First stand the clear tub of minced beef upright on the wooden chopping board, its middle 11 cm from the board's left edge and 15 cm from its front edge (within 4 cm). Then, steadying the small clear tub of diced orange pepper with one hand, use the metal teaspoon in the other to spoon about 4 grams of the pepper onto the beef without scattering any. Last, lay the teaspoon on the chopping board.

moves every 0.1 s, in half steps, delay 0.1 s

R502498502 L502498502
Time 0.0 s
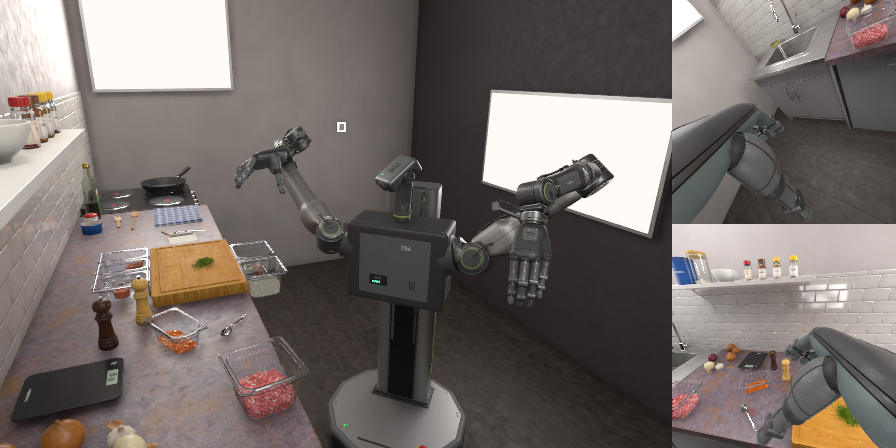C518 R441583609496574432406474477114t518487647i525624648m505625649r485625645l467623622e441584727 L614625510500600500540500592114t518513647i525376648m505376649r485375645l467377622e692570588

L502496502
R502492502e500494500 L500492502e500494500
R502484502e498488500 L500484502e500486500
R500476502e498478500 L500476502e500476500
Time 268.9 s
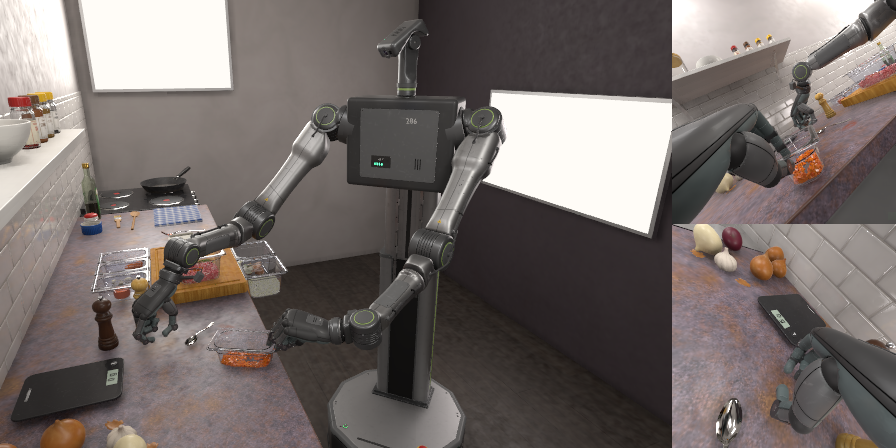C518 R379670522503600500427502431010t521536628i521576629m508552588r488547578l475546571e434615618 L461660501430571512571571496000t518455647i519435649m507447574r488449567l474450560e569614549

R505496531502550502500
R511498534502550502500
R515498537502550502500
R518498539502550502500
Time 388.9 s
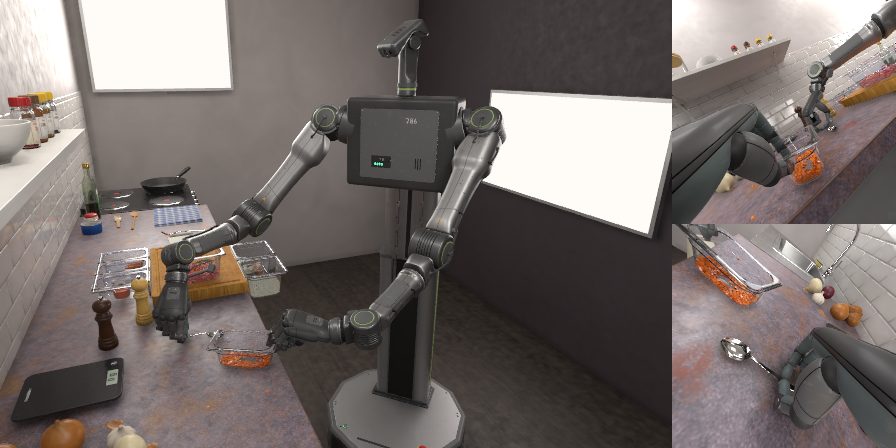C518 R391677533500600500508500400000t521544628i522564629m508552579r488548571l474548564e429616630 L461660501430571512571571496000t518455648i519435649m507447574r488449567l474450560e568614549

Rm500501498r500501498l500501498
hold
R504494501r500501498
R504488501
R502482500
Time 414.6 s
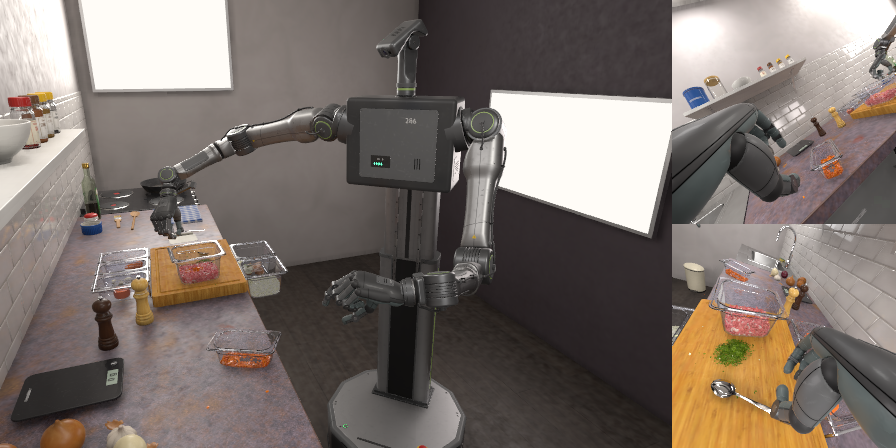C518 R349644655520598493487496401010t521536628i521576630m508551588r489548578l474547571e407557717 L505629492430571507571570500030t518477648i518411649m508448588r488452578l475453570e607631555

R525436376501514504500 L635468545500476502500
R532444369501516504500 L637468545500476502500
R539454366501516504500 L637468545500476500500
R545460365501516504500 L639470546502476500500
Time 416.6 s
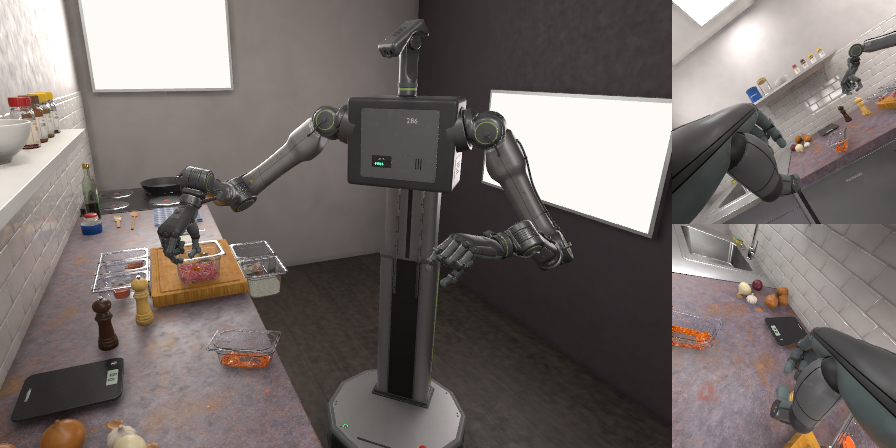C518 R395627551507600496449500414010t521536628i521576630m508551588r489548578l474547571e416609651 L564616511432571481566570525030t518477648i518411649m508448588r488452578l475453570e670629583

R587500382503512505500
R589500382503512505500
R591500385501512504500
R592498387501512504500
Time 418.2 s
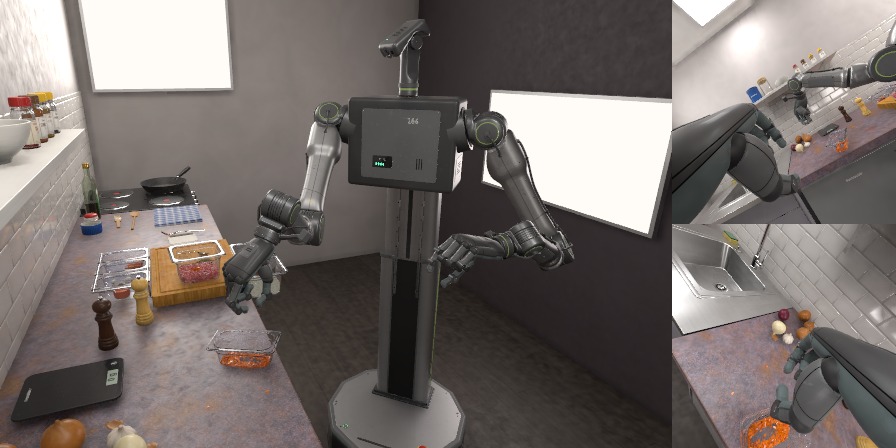C518 R455626480500600500430500429010t521536628i521576630m508551588r489548578l474547571e481606577 L565616510432571481566570526030t518477648i518411649m508448588r488452578l475453570e670629583

R526496476
hold
hold
hold
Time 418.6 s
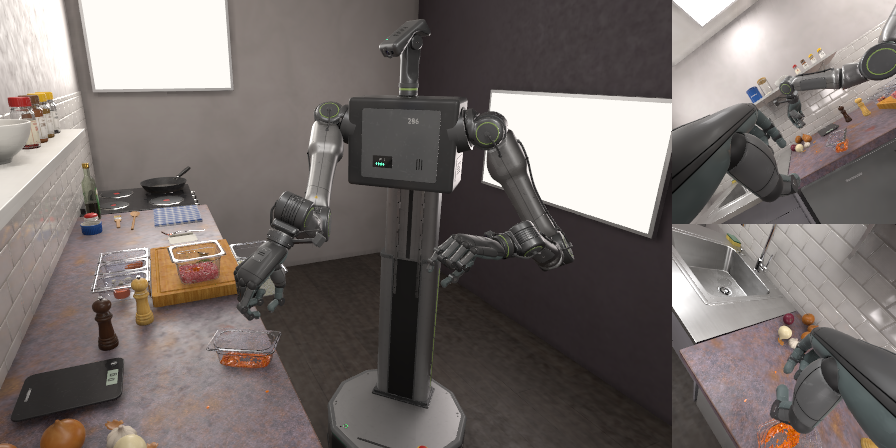C518 R460625476500600500429500429010t521536628i521576630m508551588r489548578l474547571e484603575 L565616510432571481566570526030t518477648i518411649m508448588r488452578l475453570e670629583

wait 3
R497498506 L497498504500498500500
R495498505
hold
L497498504
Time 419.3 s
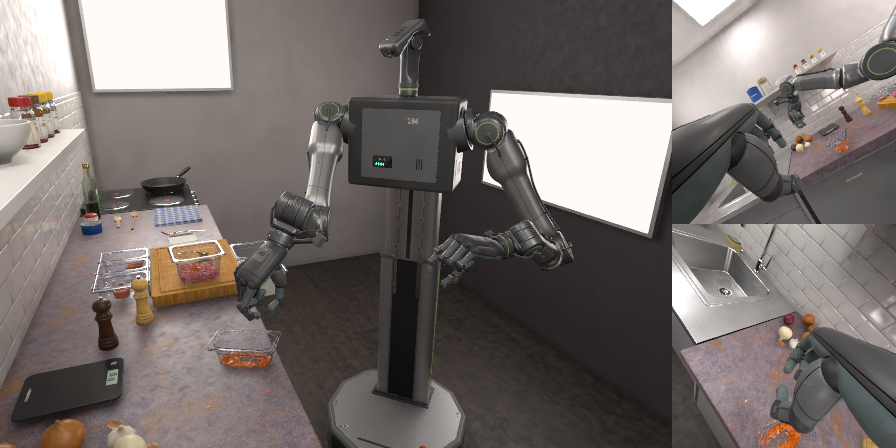C518 R459626476500600500429500429010t521536628i521576630m508551588r489548578l474547571e484603575 L565616510432571481566571526030t518477648i518411649m508448588r488452578l475453570e670629583

hold
R499498504
hold
R499500504 L499500504
R499508504e498506498 L499508504e497512495
R499522504e499520496 L499522504e497524495
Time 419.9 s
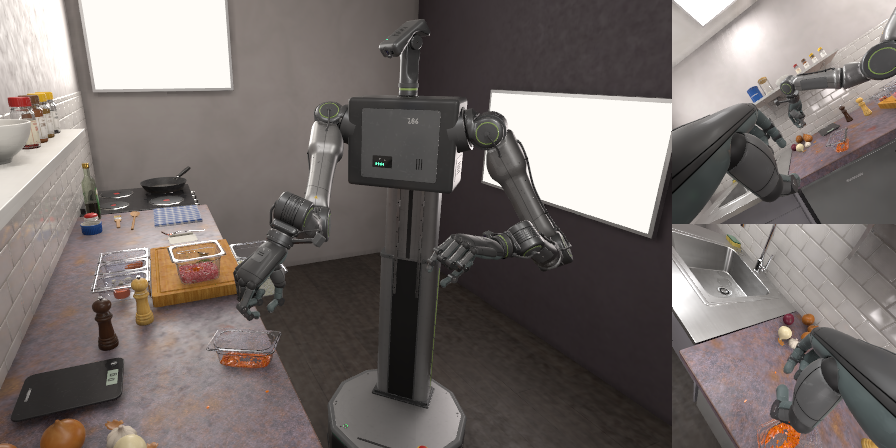C518 R459626476500600500429500429010t521536628i521576630m508551588r489548578l474547571e484604575 L564616511432571481566571526030t518477648i518411649m508448588r488452578l475453570e670630584

R499538504500502500500e499536496 L497538504e497542495
R499552504e498548498 L498552502e494554497
R500564502e500556500 L498564502e491560503
R498566502e500556500 L500566502e493560503
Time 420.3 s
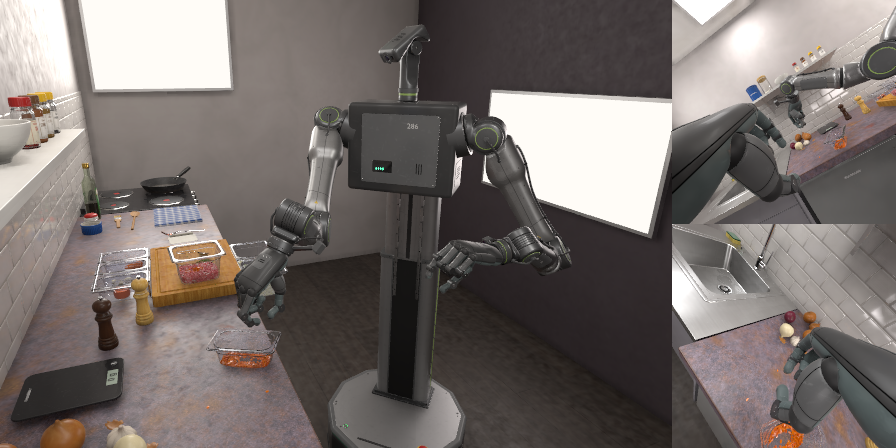C518 R459632476500600500429500430010t521536628i521576630m508551588r489548578l474547571e484611575 L564623511432571481566570526030t518477648i518411649m508448588r488452578l475453570e669637584

R497562504e498556500 L499562504e494558501
R497556504e498554498 L499556504e496558497
R499554504e498554498 L499554504e497558495
R499554504e498554498 L499554504e497558495
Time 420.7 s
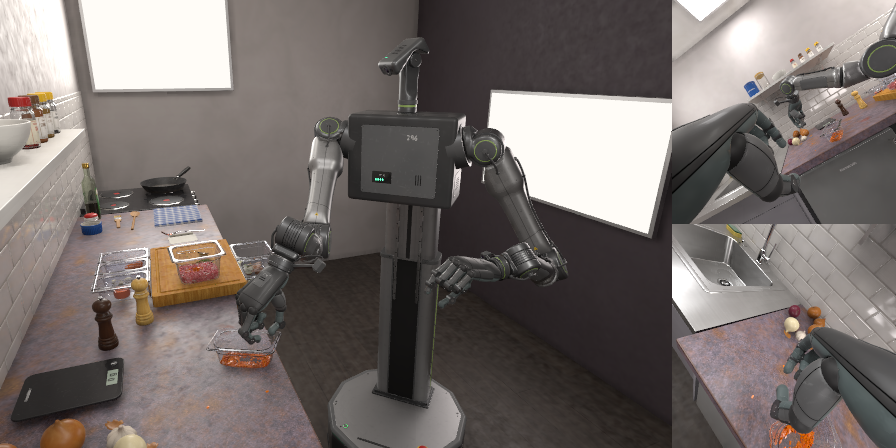C518 R459643476500600500429500430010t521536628i521576630m508551588r489548578l474547571e484621575 L564633511432571481566571526030t518477648i518411649m508448588r488452578l475453570e669647585

R500554502e498552498 L500552502e497556493
R500552502e498552498 L499552504e497556495
R500554502e498552498 L497554504e497556495
R499552504e498554498 L497554504e497558495
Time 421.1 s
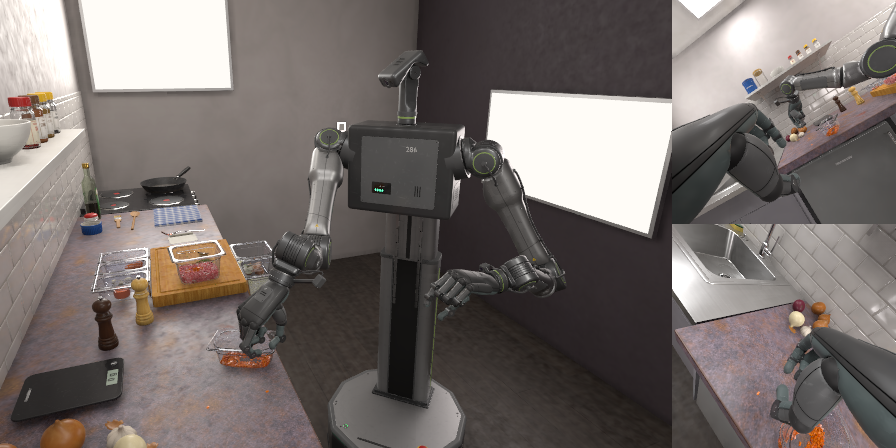C518 R459652476500600500429500430010t521536628i521576630m508551588r489548578l474547571e484630575 L565642511432571481566571526030t518477648i518411649m508448588r488452578l475453570e669656584

R499554504e498554498 L498554502e497558495
R499554504e498554498 L500554502e497556493
R499550504e496552497 L500550502e499554494
R500542502e497548495 L499542504e502552488
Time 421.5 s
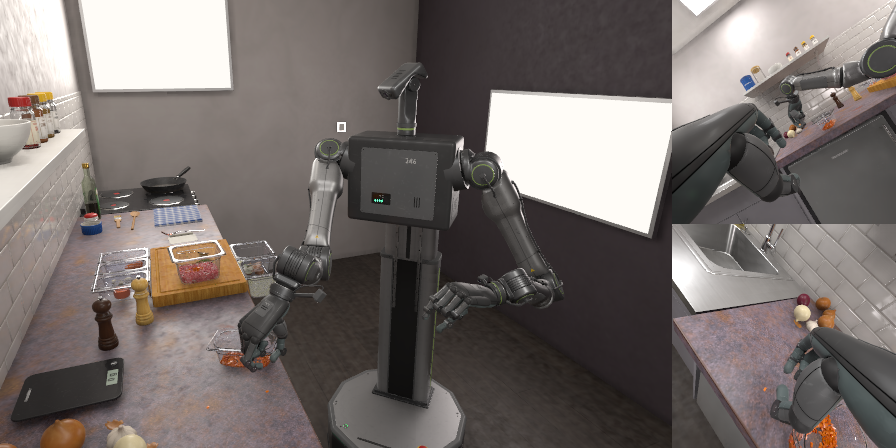C518 R459661476500600500429500430010t521536628i521576630m508551588r489548578l474547571e484639575 L564652511432571481566571526030t518477648i518411649m508448588r488452578l475453570e669665584

R500528502e497534495 L499528504e502538488
hold
hold
hold
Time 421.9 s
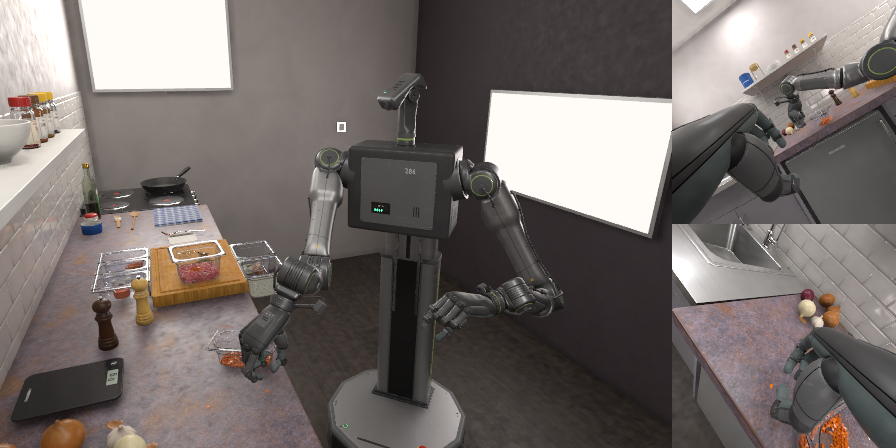C518 R459666476500600500429500430010t521536628i521576630m508551588r489548578l474547571e484644575 L564656511432571481566570526030t518477648i518411649m508448588r488452578l475453570e670670583

R495512503i500498499
R493524503t500499500i500499499l501500500
R491536503t500502499i500497499m500500498r500500499l501500499
R491540503t500501500i500499500m500501500r499500500l501500500
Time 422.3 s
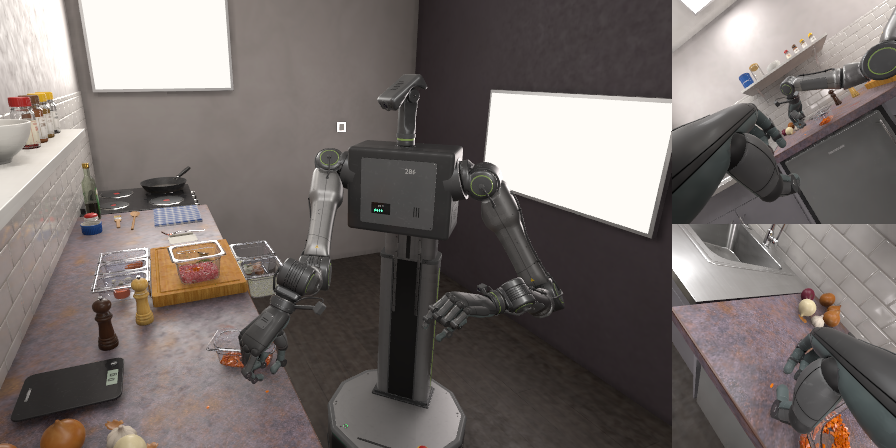C518 R459668476500600500429500430010t521536628i521575629m508551588r489548578l475547571e484644576 L564656511432571481566571526030t518477648i518411649m508448588r488452578l475453570e670670583

R493536503
R495530503t500502499i500497499m500500499r500500498l500500499
R498524502t500499500i500499500m500500501r500500501l500500501
R500520502t500502499i500498499m500500499r500500499l500500499
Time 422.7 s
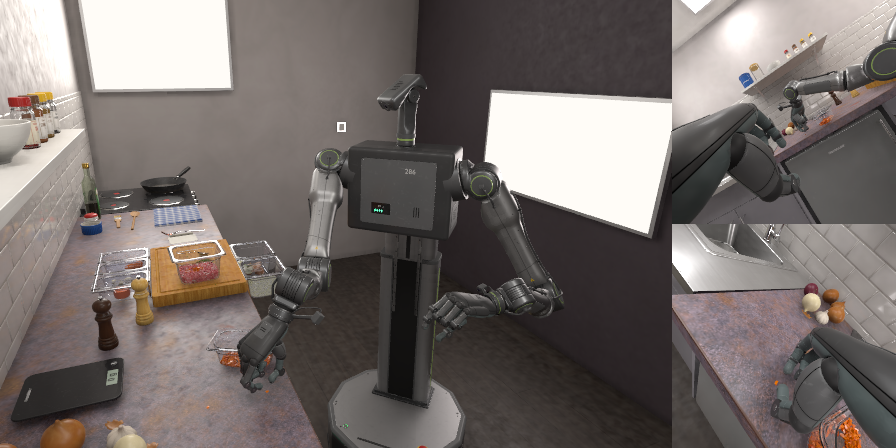C518 R458674476500600500429500430007t521538627i521573629m508552587r488548577l475547570e484646577 L564657511432571481566571526030t518477648i518411649m508448588r488452578l475453570e670670583

R500514502t500500501i500501501m500500501r500500501l500500501
hold
hold
hold
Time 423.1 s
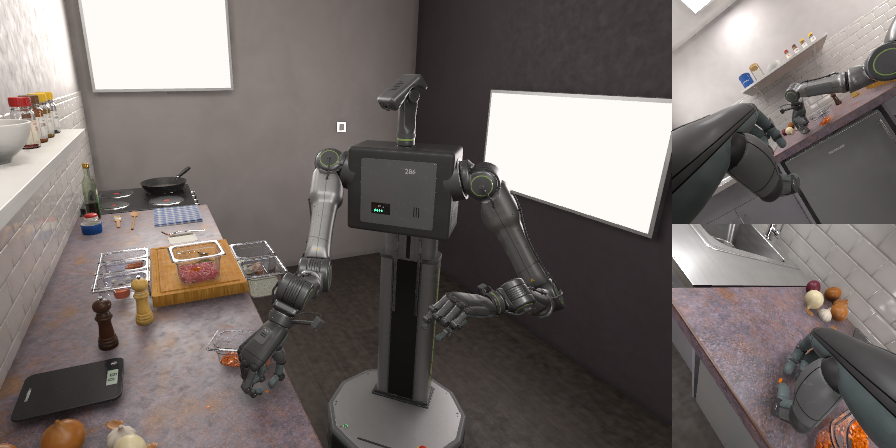C518 R458677476500600500429500430007t521538628i521573630m508552588r488548578l474547571e484647577 L564657511432571481566571526030t518477648i518411649m508448588r488452578l475453570e670670583

hold
R502498502
R502502500
R502504500
R502506500
R500506502
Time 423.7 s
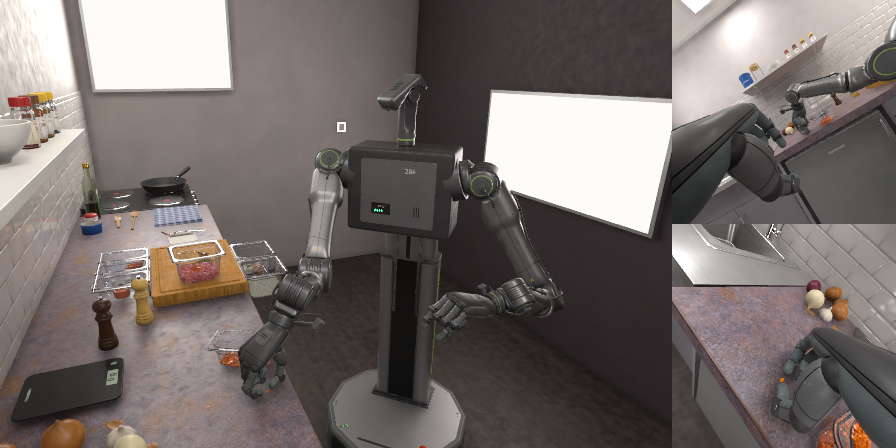C518 R458677476500600500429500430007t521538628i521573630m508552588r488548578l474547571e484647577 L564657511432571481566571526030t518477648i518411649m508448588r488452578l475453570e670670583

R500508502
R500510502t500504500i500497500
Rt500505500i500496501
Ri500496501
